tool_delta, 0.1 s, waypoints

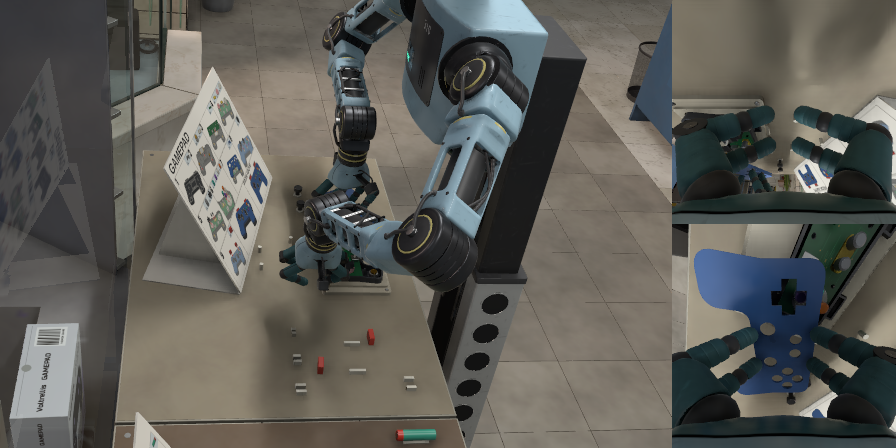R 141 1014 1455, 0 100 0, -84 0 -54, 47, tips 19 -31 115, 19 32 115, -19 32 115, -19 -32 115. L 77 1017 1231, -5 94 34, -99 -1 -13, 16, tips 19 16 109, 19 -16 109, -19 -16 109, -19 16 109. Base. Camera 1069, 7 58 81, 99 -12 0

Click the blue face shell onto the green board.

R528512499500500517485t500512495i500483493m500483493r500517493 L500500500500500500501t500499500i500500500m500500499r500499499 B500501500
